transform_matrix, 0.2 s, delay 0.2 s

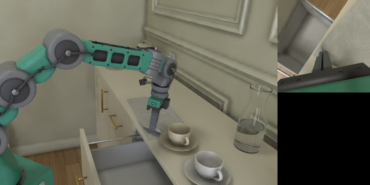R 532 -312 901, -2 10 -99, 100 4 -2, 2. Camera -287 -602 1418, 84 37 -39, 42 -91 4
matrix: -0.041 0.999 -0.020 0.532 0.994 0.043 0.099 -0.312 0.100 -0.016 -0.995 0.901; gripper: 0.002

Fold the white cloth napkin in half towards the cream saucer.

matrix: -0.123 0.991 0.047 0.590 0.992 0.125 -0.034 -0.303 -0.040 0.042 -0.998 0.918; gripper: 0.004
